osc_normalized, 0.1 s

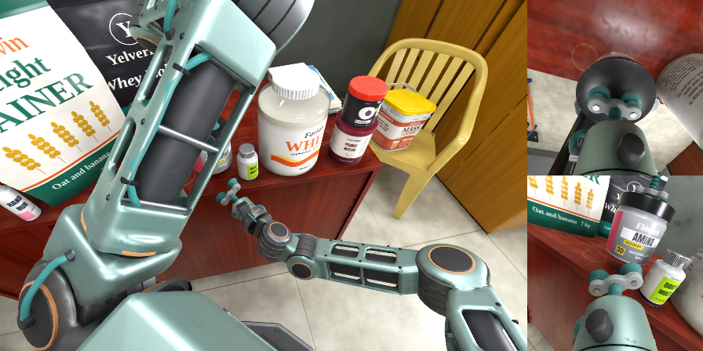R 377 333 59, 28 96 0, 80 -23 55, 40. L 440 440 181, 1 1 -100, 74 -68 0, 0. Camera 115 42 575, 54 35 -77, 55 -84 0

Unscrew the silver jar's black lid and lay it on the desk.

[0.000, 0.000, 0.000, 0.000, 0.000, 0.000, -1.00, -0.007, 0.003, -0.086, 0.000, 0.000, 0.000, 1.00]
